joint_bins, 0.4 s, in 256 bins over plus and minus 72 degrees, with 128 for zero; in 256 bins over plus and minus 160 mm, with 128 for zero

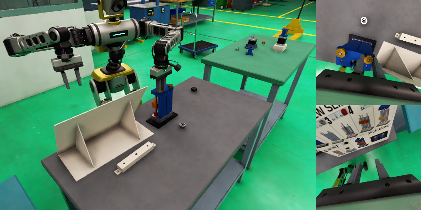R joints 106 81 -87 116 -84 99 -145, 377 -367 293, 14 0 -99, 0 -100 0, 40. L joints 93 6 -90 62 -87 91 -110, 521 1 215, -1 0 -100, 23 -97 0, 24. Torso joints 427. Base. Camera 1233 -534 703, -68 49 -55, 59 81 0

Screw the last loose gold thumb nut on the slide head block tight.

128 128 128 128 128 128 128 92 127 128 129 127 127 129 41 27 128 128 128 128
